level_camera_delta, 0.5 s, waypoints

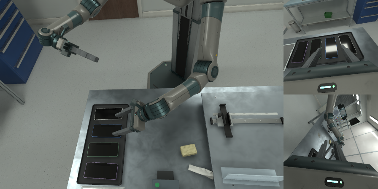R -293 647 651, 88 29 -37, 1 -79 -61, 30. L -207 842 396, -80 60 4, 4 0 100, 87. Camera 929, -9 83 55, 99 10 0

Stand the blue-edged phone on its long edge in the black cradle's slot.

R499500501499500500500 L461555501500501499500
